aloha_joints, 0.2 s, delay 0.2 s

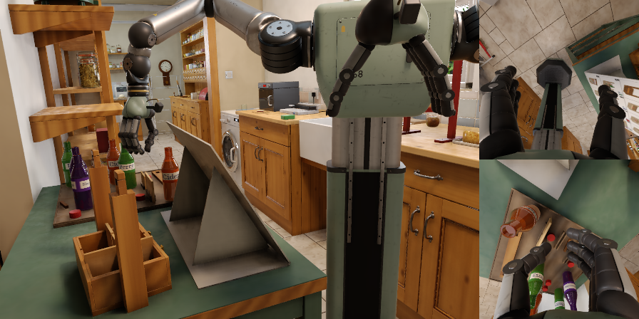R joints 50 141 -79 118 -56 19 96, 119 -645 1038, 7 -2 -100, 94 -34 8, 25, tips 0 -22 145, 23 20 147, 0 20 147, -23 20 147. L joints 128 3 -105 90 -77 38 -94, 483 -41 1176, 0 0 -100, 0 -100 0, 126, tips 0 76 145, 23 -74 147, 0 -74 147, -23 -74 147. Torso joints 780. Base. Camera 1036 -131 1227, -95 -23 -23, -22 97 -5
[2.227, 0.059, -1.839, 1.570, -1.347, 0.655, -1.645, 1.00, 0.000, 0.076, 0.145, 0.023, -0.074, 0.147, 0.000, -0.074, 0.147, -0.023, -0.074, 0.147, 0.869, 2.466, -1.375, 2.064, -0.985, 0.332, 1.681, 0.19, 0.000, -0.022, 0.145, 0.023, 0.020, 0.147, 0.000, 0.020, 0.147, -0.023, 0.020, 0.147, 0.780, 0.000, 0.000, 0.000]

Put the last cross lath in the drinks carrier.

[2.227, 0.056, -1.840, 1.567, -1.348, 0.656, -1.646, 1.00, 0.000, 0.076, 0.145, 0.023, -0.074, 0.147, 0.000, -0.074, 0.147, -0.023, -0.074, 0.147, 0.958, 2.515, -1.570, 1.936, -0.965, 0.306, 1.882, 0.19, 0.000, -0.022, 0.145, 0.023, 0.020, 0.147, 0.000, 0.020, 0.147, -0.023, 0.020, 0.147, 0.780, 0.000, 0.000, 0.000]
